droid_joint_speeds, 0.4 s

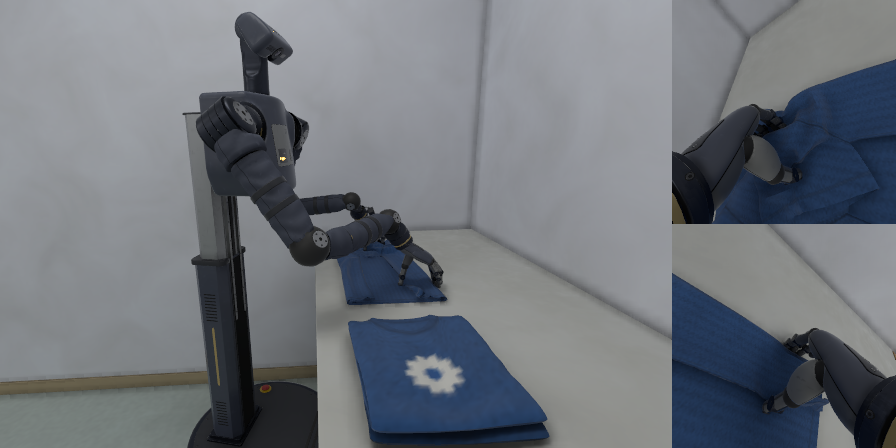R joints 34 5 -63 82 5 -70 51, 518 63 17, -3 -1 -100, 97 23 -3, 93, tips 15 -7 124, 21 101 126, 4 101 125, -12 101 122, -28 100 104. L joints -26 19 12 121 -3 -72 48, 344 405 19, -1 -2 -100, -70 -71 2, 71, tips 15 -5 125, 21 -87 126, 4 -93 125, -13 -86 121, -27 -87 109. Torso joints 802. Base. Camera 483 -986 447, -20 95 -23, 98 21 -2

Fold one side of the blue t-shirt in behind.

[-0.02, 0.02, -0.01, 0.05, -0.02, -0.02, 0.01, 0.03, 0.000, 0.000, 0.000, 0.000, 0.000, 0.000, 0.000, 0.000, 0.000, 0.000, 0.000, 0.000, 0.000, 0.000, 0.000, -0.03, -0.02, -0.01, 0.03, -0.02, 0.00, 0.01, 0.27, -0.001, 0.002, -0.003, 0.000, 0.002, 0.000, 0.000, 0.003, 0.000, 0.000, 0.006, 0.000, 0.000, 0.007, -0.001, 0.000, 0.000, 0.000, 0.000]
